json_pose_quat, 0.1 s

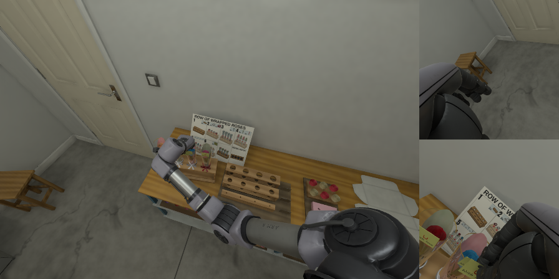R 603 -306 360, 4 -8 -100, 50 -86 9, 0, tips 14 39 125, 21 51 126, 5 52 126, -11 41 62, -27 39 55. L 476 359 333, 0 0 -100, -100 0 0, 96, tips 15 12 123, 26 -105 124, 5 -106 125, -16 -106 122, -40 -102 103. Base. Head -48 52. Camera 210 -56 1024, 41 -46 -79, -74 -67 0
{"right": {"position": [0.603, -0.306, 0.360], "rotation": [0.042, 0.964, 0.262, 0.011], "gripper": 0.000, "thumb": [0.014, 0.039, 0.125], "index": [0.021, 0.051, 0.126], "middle": [0.005, 0.052, 0.126], "ring": [-0.011, 0.041, 0.062], "little": [-0.027, 0.039, 0.055]}, "left": {"position": [0.476, 0.359, 0.333], "rotation": [0.001, -0.707, 0.707, 0.000], "gripper": 0.096, "thumb": [0.015, 0.012, 0.123], "index": [0.026, -0.105, 0.124], "middle": [0.005, -0.106, 0.125], "ring": [-0.016, -0.106, 0.122], "little": [-0.040, -0.102, 0.103]}, "base": [0.000, 0.000, 0.000], "head": [-0.839, 0.908]}

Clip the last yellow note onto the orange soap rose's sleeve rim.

{"right": {"position": [0.608, -0.304, 0.360], "rotation": [0.042, 0.964, 0.262, 0.013], "thumb": [0.015, 0.044, 0.123], "index": [0.021, 0.047, 0.125], "middle": [0.005, 0.050, 0.125]}, "left": {"rotation": [0.000, -0.707, 0.707, 0.000]}}
